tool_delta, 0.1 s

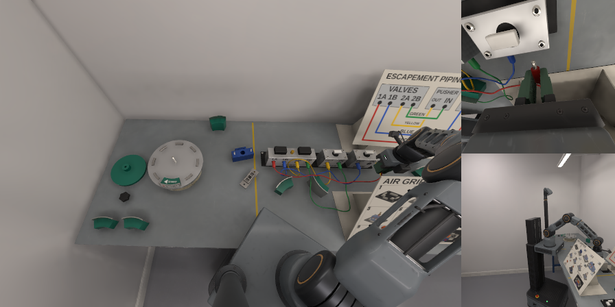R 592 635 299, -1 100 0, 100 1 -2, 12. Base. Head 35 60. Camera 734, 0 87 50, 100 0 0

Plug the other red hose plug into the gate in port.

R496502515500500500488 B500500500
